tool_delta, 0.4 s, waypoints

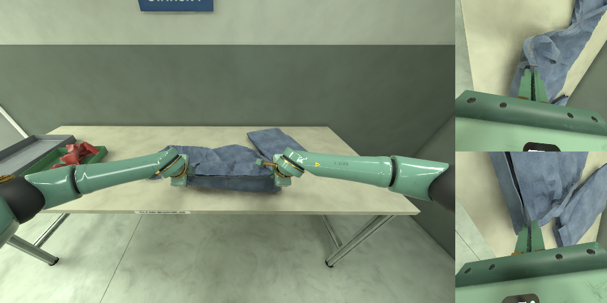R 192 464 446, 0 84 55, 0 -55 84, 4. L -168 465 446, 1 83 55, 0 -55 83, 4. Base. Head 0 37. Camera 1390, 0 60 80, 100 0 0

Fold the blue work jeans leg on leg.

R497444514509500500496 L502445512502501500496 B500500500 E500501
